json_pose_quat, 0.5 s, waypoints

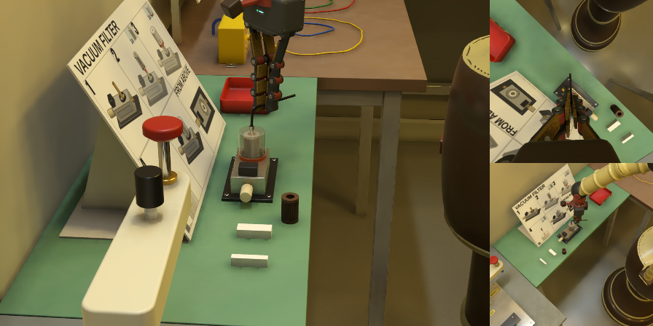R 455 294 127, 5 -1 -100, -86 51 -5, 2. Camera 76 1458 616, 31 -84 -44, -94 -33 -1
{"arm": {"position": [0.455, 0.294, 0.127], "rotation": [0.020, -0.496, 0.868, -0.015], "gripper": 0.002}}

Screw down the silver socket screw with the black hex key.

{"arm": {"position": [0.453, 0.296, 0.128], "rotation": [0.019, -0.466, 0.885, -0.011], "gripper": 0.000}}
